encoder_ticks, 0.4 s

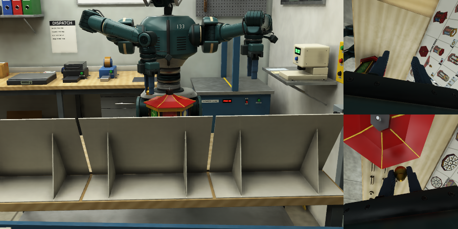R joints 108 23 -112 91 -73 76 -54, 483 -82 264, 1 0 -100, 89 45 1, 27. L joints 105 41 -98 64 -81 97 -64, 570 318 341, -1 0 -100, 100 4 -1, 51. Torso joints 498. Base. Camera 2002 -12 597, -96 1 -28, 2 100 -1
3281,2311,778,3085,1213,2908,1432,27,3239,2514,931,2781,1131,3146,1316,51,498,0,0,2048

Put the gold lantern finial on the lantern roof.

3295,2239,866,3101,1237,2973,1015,0,3240,2514,931,2781,1131,3146,1316,51,499,0,0,2048
